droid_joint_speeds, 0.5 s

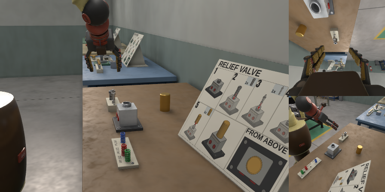R joints -3 -1 33 112 61 52 42, 469 216 1069, 2 69 -72, -100 -6 -8, 91. Torso joints 255. Camera 554 -854 1250, 6 96 -27, 100 -6 0

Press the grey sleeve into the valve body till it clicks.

[-0.48, 0.13, -0.17, -0.12, -0.67, -0.30, 0.50, 0.64, 0.000]
